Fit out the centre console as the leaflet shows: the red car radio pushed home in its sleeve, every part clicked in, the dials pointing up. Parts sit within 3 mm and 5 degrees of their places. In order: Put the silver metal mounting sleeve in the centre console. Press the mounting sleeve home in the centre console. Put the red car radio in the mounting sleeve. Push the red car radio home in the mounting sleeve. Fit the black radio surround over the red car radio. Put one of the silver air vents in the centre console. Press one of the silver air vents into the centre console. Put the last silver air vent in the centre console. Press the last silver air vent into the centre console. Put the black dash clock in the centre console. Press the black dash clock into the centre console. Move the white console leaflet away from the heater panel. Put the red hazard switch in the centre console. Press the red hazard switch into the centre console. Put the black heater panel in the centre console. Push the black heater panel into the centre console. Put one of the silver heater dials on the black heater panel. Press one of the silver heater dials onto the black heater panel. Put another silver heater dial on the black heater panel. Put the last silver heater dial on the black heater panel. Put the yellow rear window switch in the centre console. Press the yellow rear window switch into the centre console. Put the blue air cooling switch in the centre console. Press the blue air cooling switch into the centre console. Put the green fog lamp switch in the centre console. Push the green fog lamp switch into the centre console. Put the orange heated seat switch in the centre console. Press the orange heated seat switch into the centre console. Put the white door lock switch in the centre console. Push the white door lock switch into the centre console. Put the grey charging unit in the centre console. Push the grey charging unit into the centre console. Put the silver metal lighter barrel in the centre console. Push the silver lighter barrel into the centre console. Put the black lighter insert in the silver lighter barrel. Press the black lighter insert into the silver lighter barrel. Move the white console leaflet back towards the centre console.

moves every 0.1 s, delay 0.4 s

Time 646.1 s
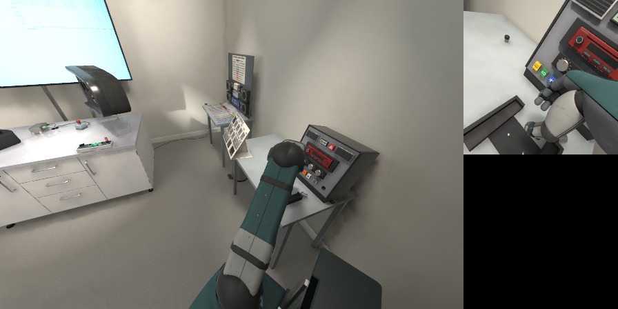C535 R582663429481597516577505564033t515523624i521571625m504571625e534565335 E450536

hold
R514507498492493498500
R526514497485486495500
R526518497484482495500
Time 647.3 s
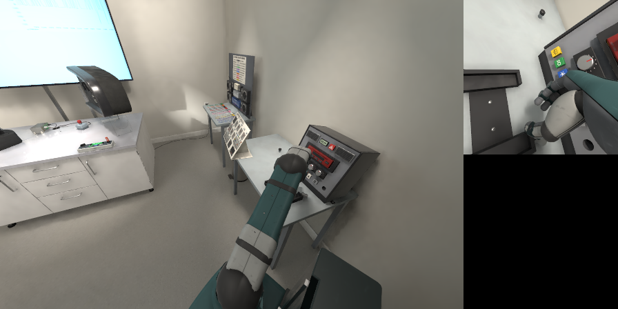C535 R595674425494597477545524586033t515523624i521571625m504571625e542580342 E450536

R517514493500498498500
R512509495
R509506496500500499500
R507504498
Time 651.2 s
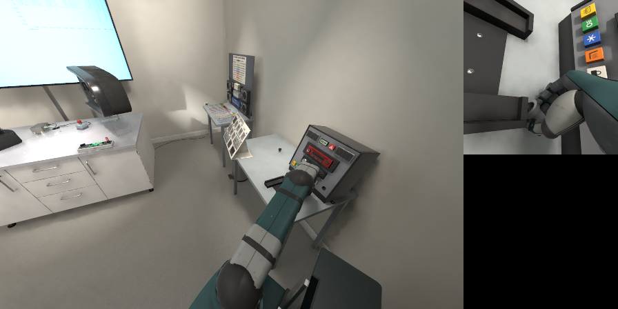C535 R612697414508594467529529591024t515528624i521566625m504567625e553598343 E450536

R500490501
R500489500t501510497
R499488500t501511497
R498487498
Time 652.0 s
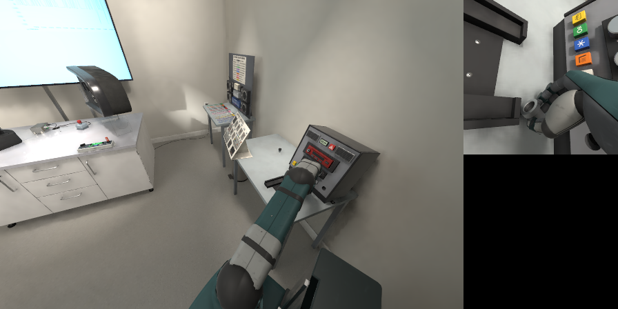C535 R612691414508594468529529591020t515530624i521565625m504565625e552595342 E450536

hold
hold
hold
hold
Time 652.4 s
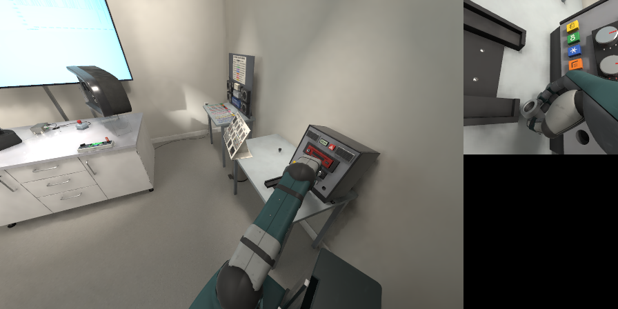C535 R610684413508594468529529591020t515530624i521565625m504565625e550589341 E450536

R495484487502508503500
R488469474503516505500
R481464467504517505500t500512497i500492498
R475470467504515504500t501514495i500491497
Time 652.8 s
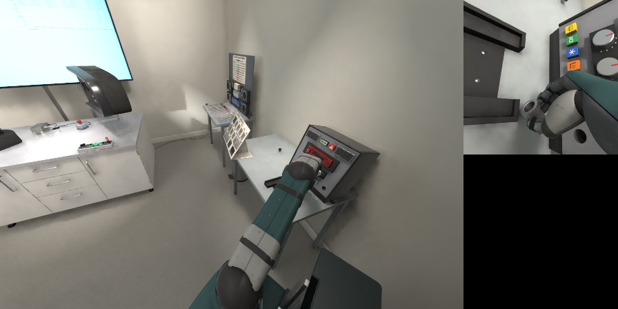C535 R609683413508594468529529591020t515530624i521565625m504565625e550587340 E450536

R471478466503514505500t501516495i499489497m501495498
R471483465501513505500t501517494m501494498
R481491477500508504500t501518494i499487496m500493498
R492497491
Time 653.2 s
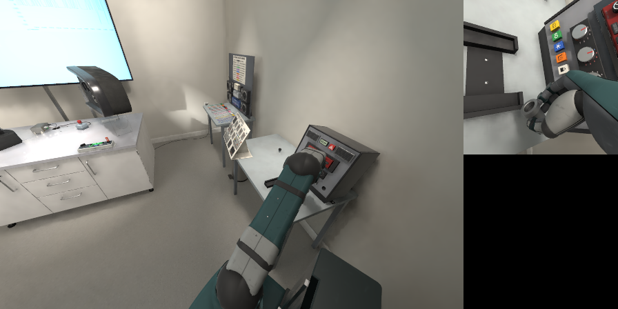C534 R603672403497596472545526585019t515531624i521565625m504565625e546573334 E450536

R499501499t501515496i500489497m500494498
Rt501512497i500491498m500495499
hold
B503500496
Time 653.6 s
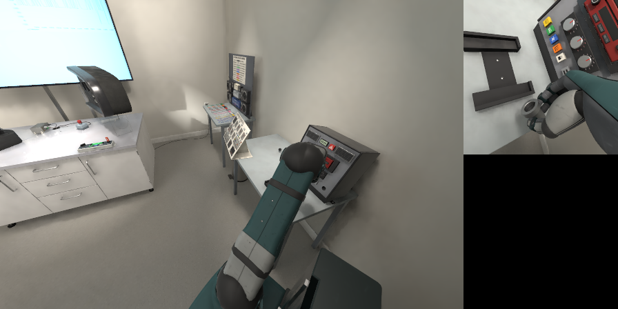C534 R594666392488596476556527579019t515531624i521565625m504565625e539559324 E450536

B509500488
B516500479
B522499472
R500500500500501500500 B528499464
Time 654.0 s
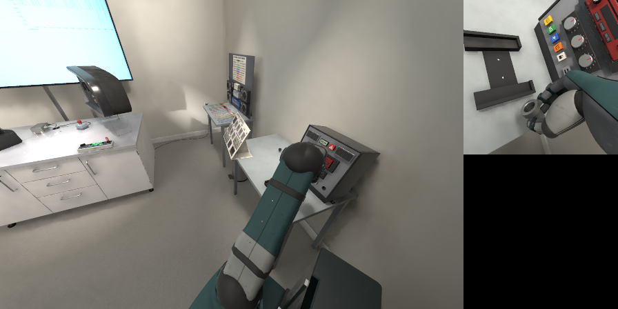C535 R593666392488596475556528578019t515530624i521564625m504565625e538559324 E450536

B533499457
R500500500 B539498450
B544498442
B548497436
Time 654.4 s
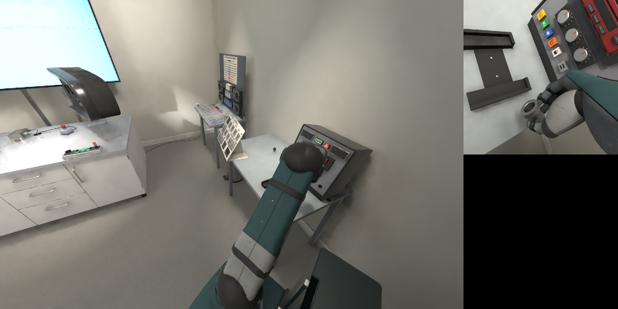C535 R593666392488596475556528578019t515530624i521564625m504565625e539559324 E450536

B552497430
R501500500 B556496425
B558496422
B560495419
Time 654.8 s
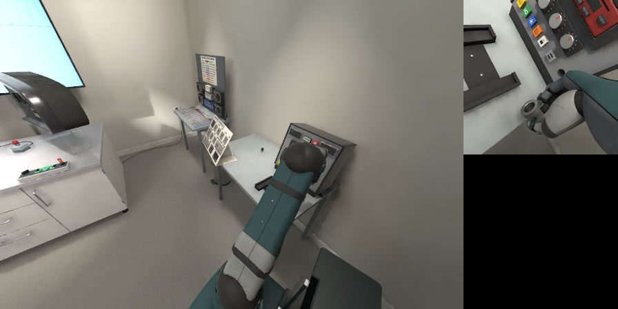C535 R593666392487596475556528578019t515530624i521564625m504565625e539559323 E450536

B562495417
B563495417
R500500500 B562495417
B562495417
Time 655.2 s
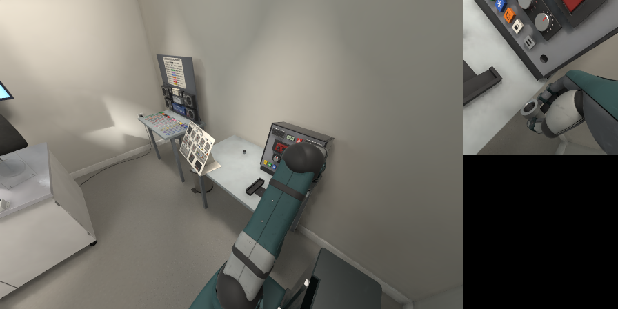C535 R594666392487596475556528578019t515530624i521564625m504565625e540559323 E450536

B561495419
B559495422
B555496426
B552496430
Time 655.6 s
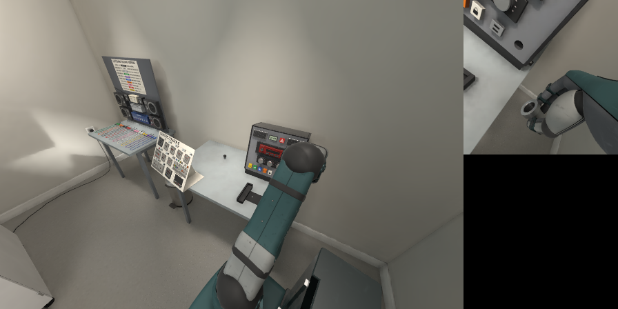C535 R594666391487596475556528578019t515530624i521564625m504565625e540559323 E450536

B549496435
B545497440
B539497449
B534498456
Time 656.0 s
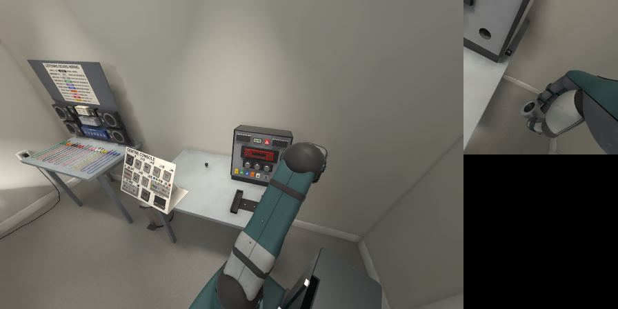C535 R594666391487596475556528578019t515530624i521564625m504565625e540559323 E450536

R500500500 B529498465
B522499473
B516499481
B510499488
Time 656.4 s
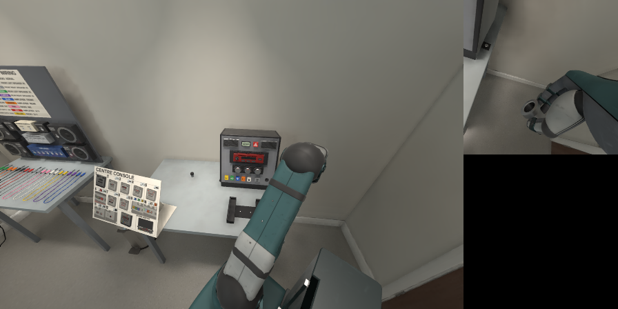C535 R594666391487596475556528578019t515530624i521564625m504565625e539559323 E450536

R499499500
hold
hold
R501500500
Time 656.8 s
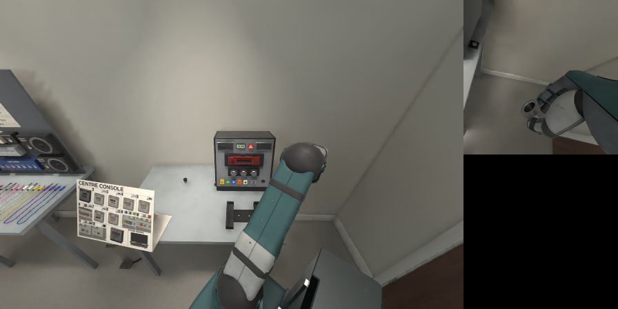C535 R594666392487596475556528578019t515530624i521564625m504565625e539559324 E450536

hold
R500500500
hold
hold
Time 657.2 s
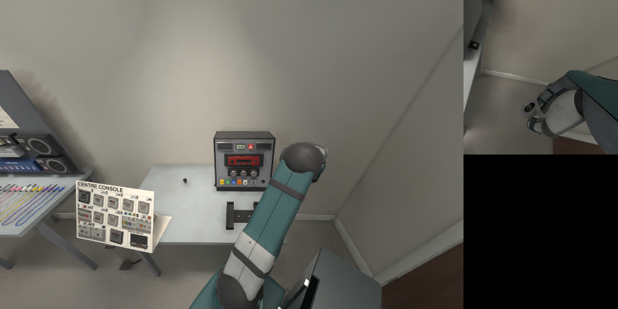C535 R593666392487596475556528578019t515530624i521564625m504565625e538559324 E450536

R496501500
R476505502502503502500
R453509505503505504500
R441509507504506504500
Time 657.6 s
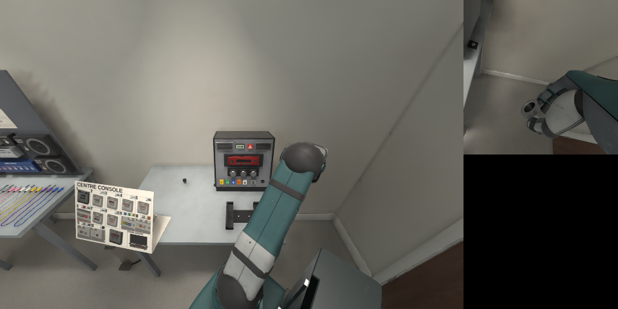C535 R593666392487596475556528578019t515530624i521564625m504565625e539559324 E450536

R440509509505505504500m500495498
R440510509506505504500t502515496i500491497
R439509509507505504500t501513497i500492498
R438508509509504503500t501515496i500491497
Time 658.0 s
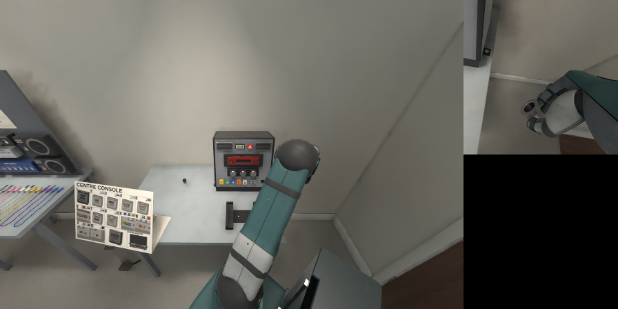C535 R580669393483596479559527576019t515530624i521564625m504565625e535557324 E450536

R437507510510503504500t501517494i500489496m501494497
R437505511510502504500t502519493i499488496
R436503512511501505500
R435503510511500506500
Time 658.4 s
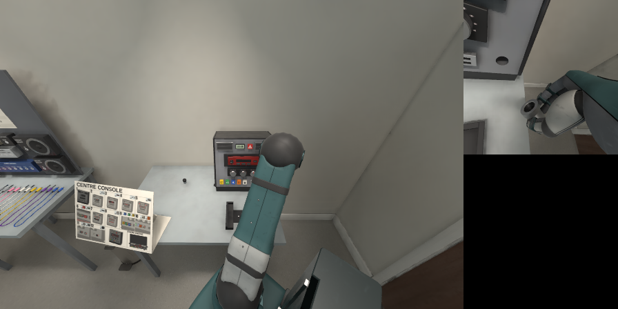C535 R555673397477597490563523574019t515530624i521564625m504564625e525553324 E450536

R434503508512500507500i500488496
R434503505512499507500
R435503502512498508500
R435503500512498509500
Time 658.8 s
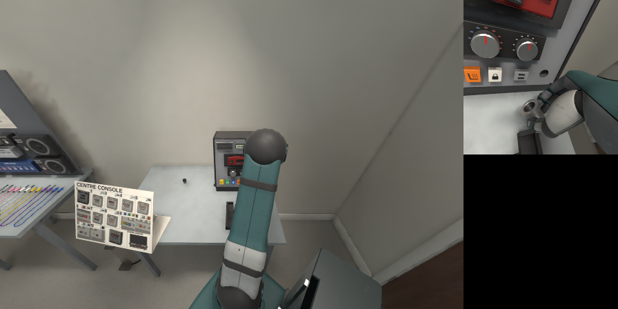C535 R529675402471595505564515576018t515531624i521564625m504564625e515550324 E450536

R434503500512497510500
R434502501511496511500
R436502502511496512500
R437504504511496513500
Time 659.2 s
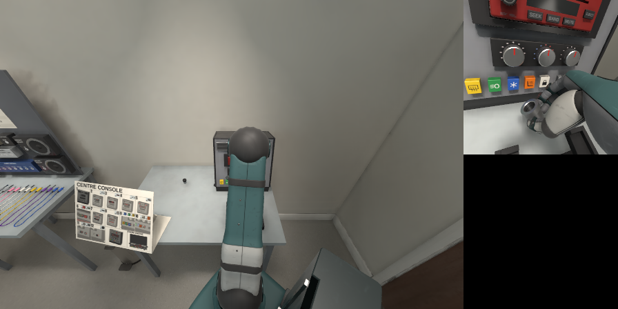C535 R503676404461590521561508579018t515531624i521564625m505564625e506550326 E450536

R437506507511495513500
R439508512511495514500
R440511515511496515500
R442515519511496515500
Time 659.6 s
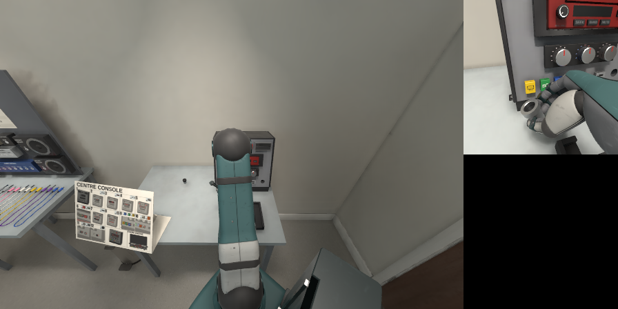C535 R476676405446578532556504583018t515531624i522564625m505564624e496553330 E450536

R443518522511495514500
R446520524511495514500
R452521523510496513500
R466521517507497509500
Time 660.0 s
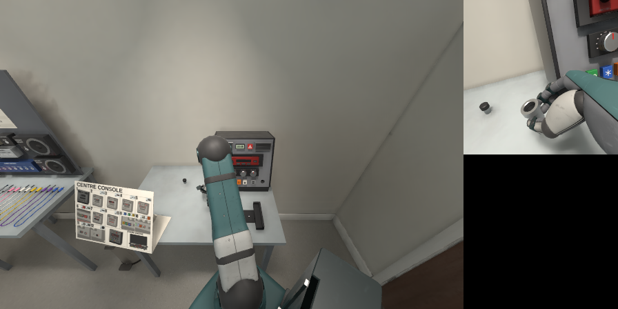C535 R451679410430560539550502587018t515531624i522564625m505564624e483563340 E450536

R481520511505498506500
R493518506
R498517502t502515496i499490497m500495499
R500513501t502512497i499492498m500496499
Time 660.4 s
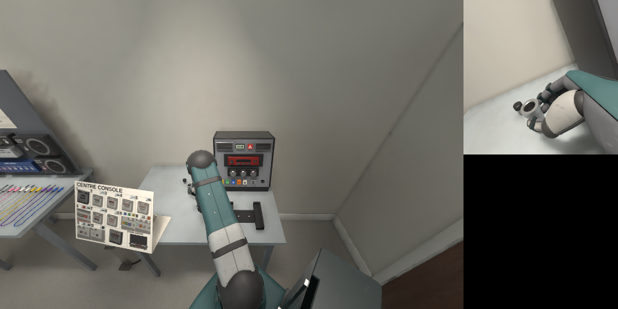C535 R429687420418540541545498590018t515531624i522564625m505564624e471582349 E450536

R501510500
R502508500
R501507500i500491497
R501504500500500500500
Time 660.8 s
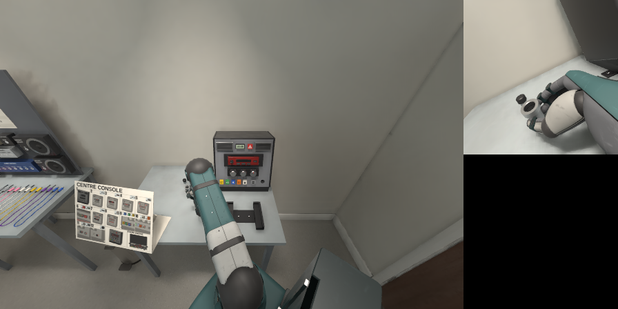C535 R425694422416536542544497590019t515531624i521564625m504564625e467593353 E450536

hold
hold
hold
Rt501510497i499494498m500497499
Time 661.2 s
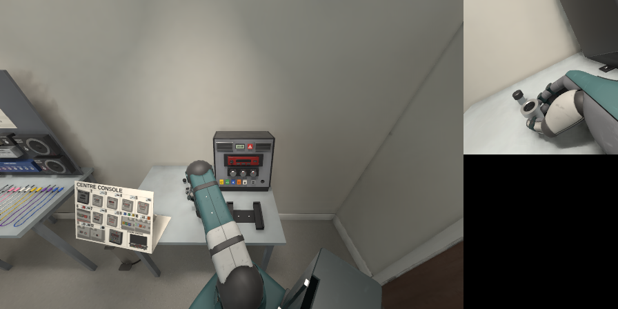C535 R426697422417536542544497590019t516530624i521564625m504564625e467596354 E450536

Rt500503499i500498499m500499499
Rt500499500i500501500m500501500
Rt500497500i500503500m500503500
Rt500495500i500505500m500505500
Rt500490500i500510500m500509500
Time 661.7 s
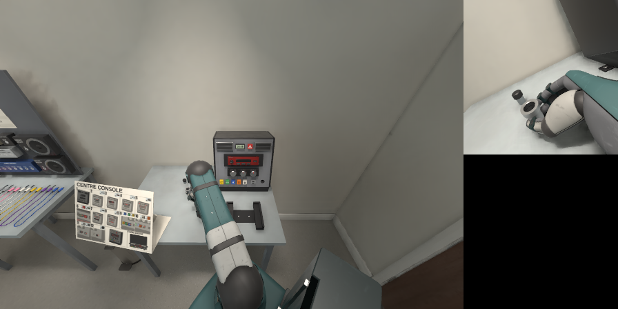C535 R426697422417536542544497590019t516530624i521564625m504564625e467597354 E450536

Rt500492500i500507500
Rt500496500
Ri500500501
R505497497500501500500i500499500
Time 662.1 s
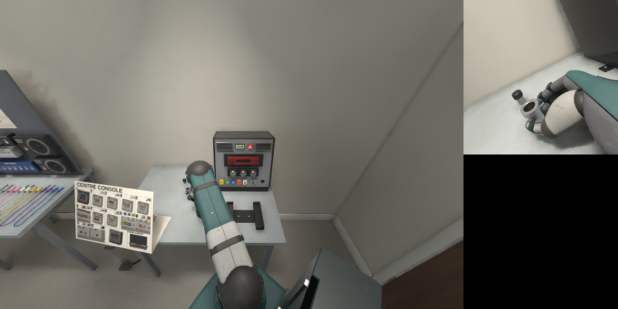C535 R426697422417536542544497590025t516527624i521567625m504567625e467597354 E450536

R511495494i500499500
R513494493500502500500
R513494493
R513495493500502499500
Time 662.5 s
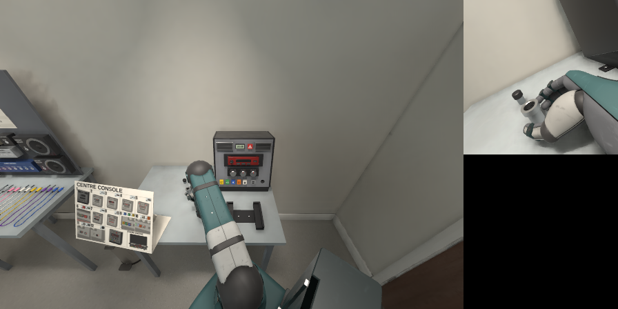C535 R426697422417536542544497590039t515520624i521574625m504574625e467597354 E450536

R512495494
R507497496
hold
hold
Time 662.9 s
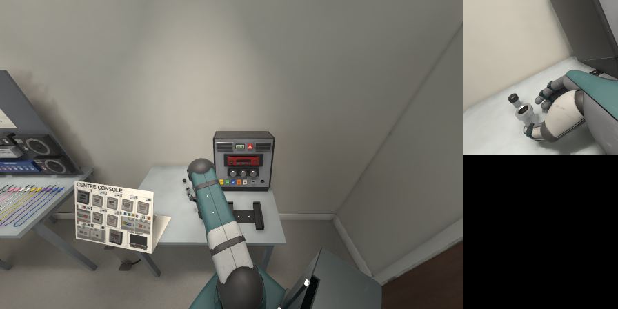C535 R431695419418536544546497589039t515520624i521573625m504574625e469593354 E450536

hold
hold
R503485499499497489500t500496500i500504500m500504500
R505472496498494477500
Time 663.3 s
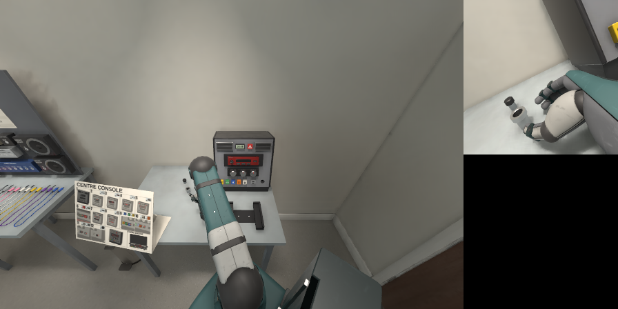C535 R434694417418536545547496588039t515520624i521573625m504574625e470592354 E450536

R505470492498491473500
R502477491498490473500
R499484493498488473500
R496489496498486474500
R493493501498486475500
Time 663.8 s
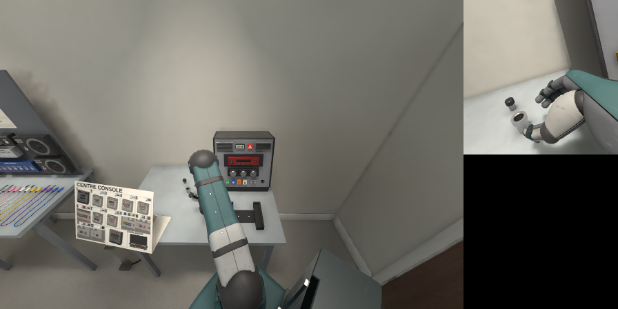C535 R436687416426553540541488591045t515517624i521577625m504578625e472582350 E450536

R492495507498485475500
R492496511498484475500
R492496513497483476500
R489495515496483477500
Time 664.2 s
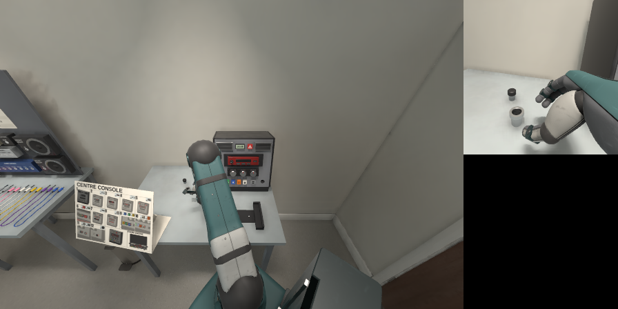C535 R436682413446580527517479596047t515516624i521577625m504578625e475567341 E450536

R487495515495482479500
R486497512495484483500
R485499509496487487500
R485502507497489490500
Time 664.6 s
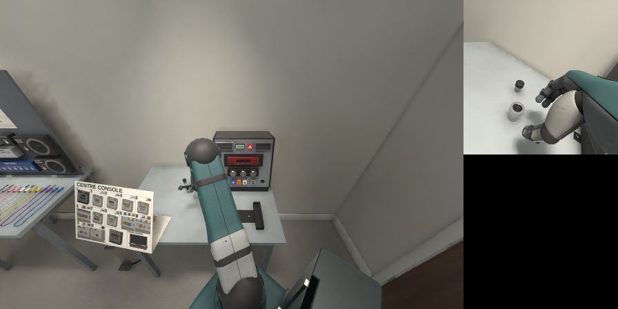C535 R434681417472595513486482597047t515516624i521577625m504578625e475564338 E450536

R486503505497492493500
R489503502498495496500
R490503501499496498500
R492503500
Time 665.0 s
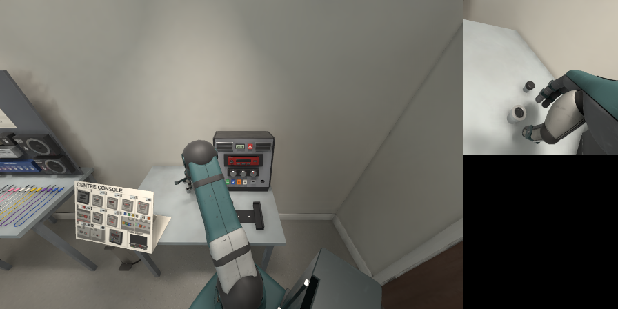C535 R428680422494600503462495592047t515516624i521577625m504578625e473566339 E450536

R495503500500499499500
hold
R499500500500500500500
R499500500500500500500
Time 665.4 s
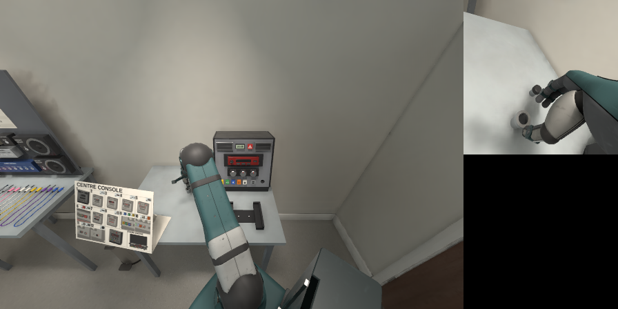C535 R424682423500600500455499589047t515516624i521577625m504578625e470569340 E450536

R500500500
R500501500
R500505500
R500510499
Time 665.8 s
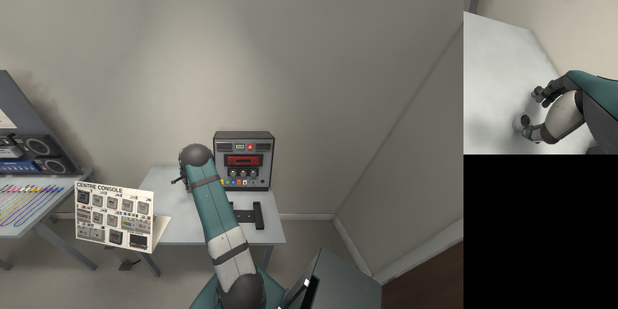C535 R423682423500600500454500589047t515516624i521577625m504578625e469570341 E450536

R501513499
R501513498
R500512499
R499511500
R500509500
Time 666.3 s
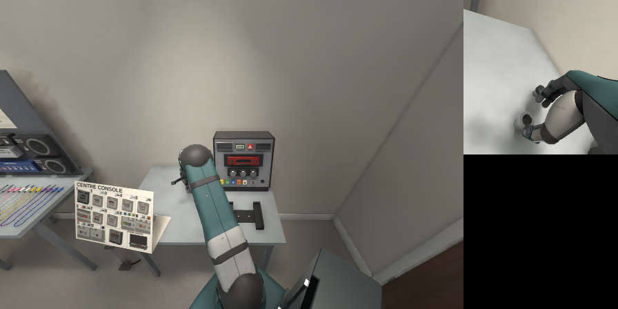C535 R423684423500600500454500589047t515516624i521577625m504578625e469571341 E450536

R500506500
R500504500
R500503500
R500502500
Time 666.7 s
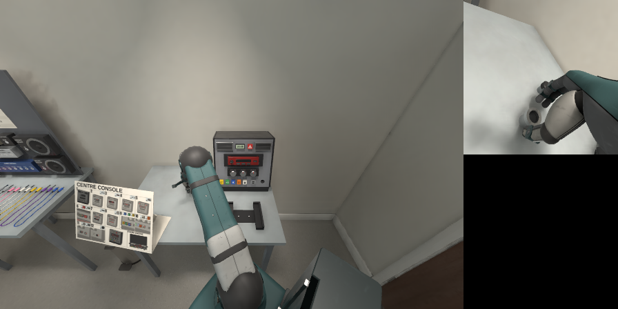C535 R423690422500600500454500589047t515516624i521577625m504578625e468574343 E450536

hold
R500501500
hold
hold
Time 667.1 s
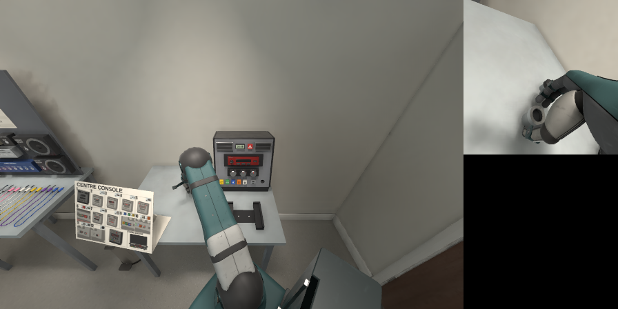C535 R423692422500600500454500589047t515516624i521577625m504578625e468576344 E450536

hold
Rt500513500i500488500m500489500
hold
Ri500489500m500489500
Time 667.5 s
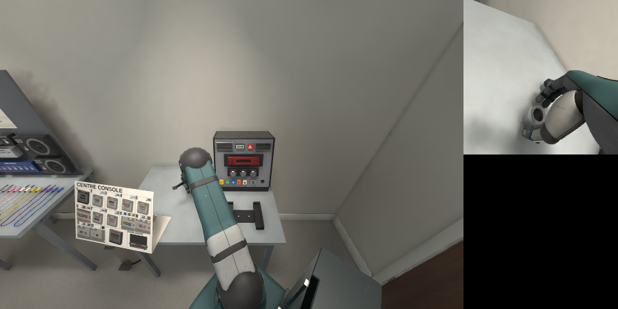C535 R423692422500600500454500589047t515516624i521577625m504578625e468576344 E450536

Rt500504500m500496500
Rt500503499i500497499m500500499
Rt501512497i499494498m500498499
Rt502520494i499489496m500495498
Rt502520494i499488496m500494498
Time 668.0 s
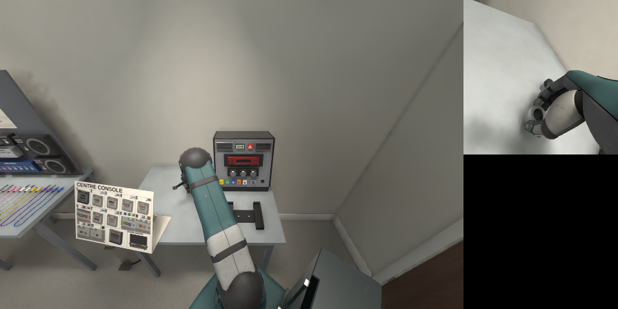C535 R423692422500600500454500589027t515526625i521567626m504569625e468576344 E450536

R500497500t501520494i499487496m500492498
R501492500t501519494
R501485499
R500479500
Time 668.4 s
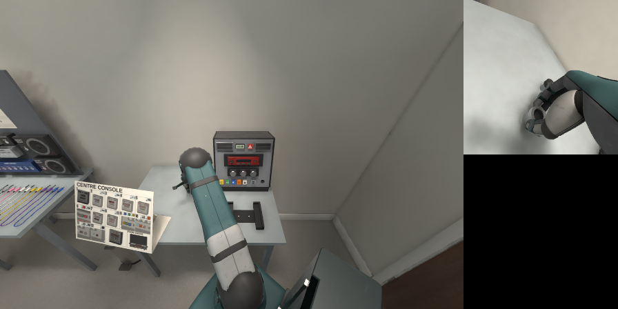C535 R423692422500600500454500589025t516528624i521566625m504569625e468576344 E450536

R499476500
R499474500
R499479499
R500489500
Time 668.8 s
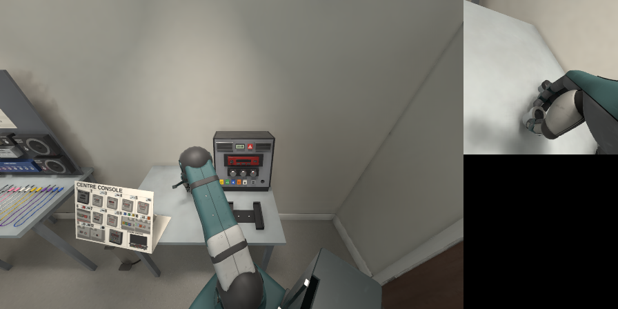C535 R423689422500600500454500589023t515528624i521565625m504568625e468574343 E450536

R500498500
hold
hold
hold
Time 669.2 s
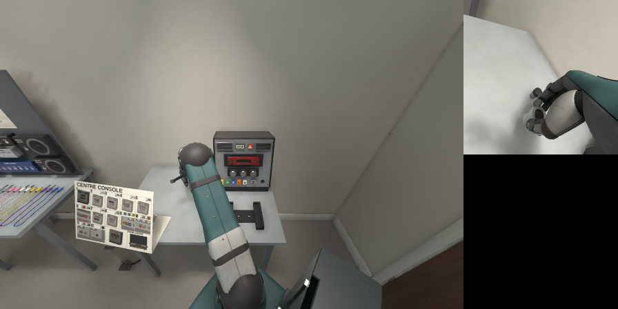C535 R423679422500600500454500589023t515528624i521565625m504568625e470568339 E450536

R513497493498509506500
R526494486497519511500
R532495481496523514500
R530499481495523514500
R528504483494524514500
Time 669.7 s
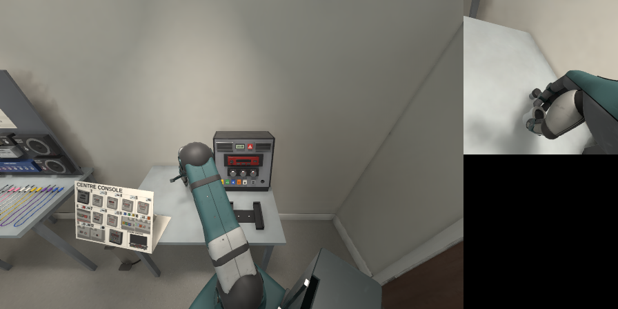C535 R423678422500600500454500589023t515528624i521565625m504568625e470568339 E450536

R528505484494524514500
R530505485494523514500m501491497
R532504487495523513500
R534504489495524513500
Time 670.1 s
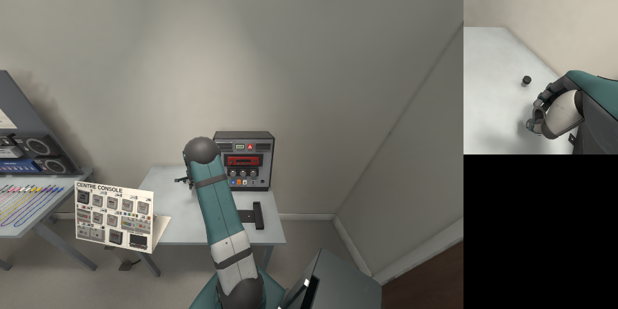C535 R434677415481598498483499599023t515528624i521565625m504568625e476561335 E450536

R536504490495524513500
R538502492495524513500
R539501493496524512500
R541500494497524512500
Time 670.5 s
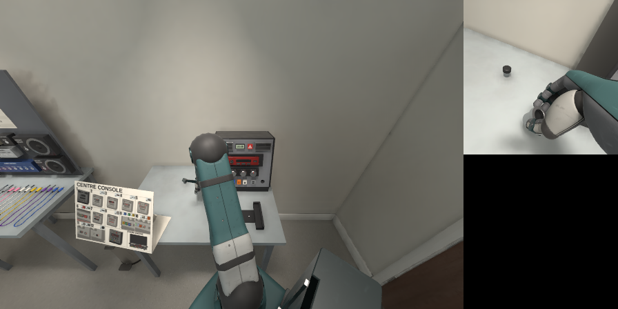C535 R445679409460592500517507598023t515528624i521565625m504568625e482557332 E450536

R543498495497525512500
R545495495498525512500
R546493495499525512500
R547493495499525512500
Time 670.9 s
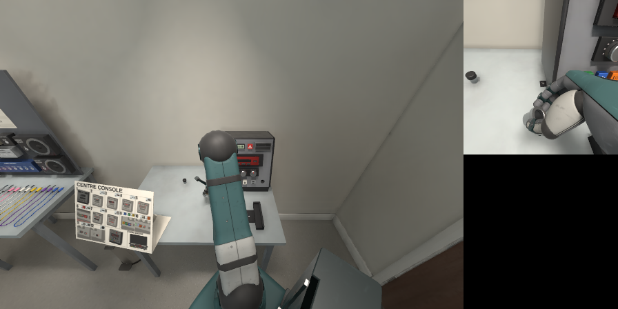C535 R460679405445583511548520585023t515528624i521565625m504568625e488555331 E450536

R547493496499525511500
R547492496500524511500
R547493496501525512500
R548492497502525512500t500518494i500489497
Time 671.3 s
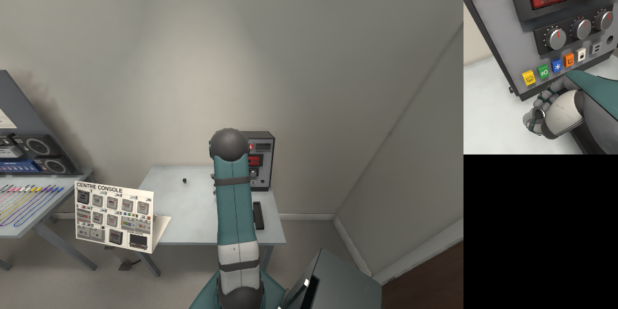C535 R477677404438572531570534563023t515528624i521565625m504568625e495552329 E450536

R549492497502525511500
R548492497503525512500
R546494497503525512500
R544496497503525512500
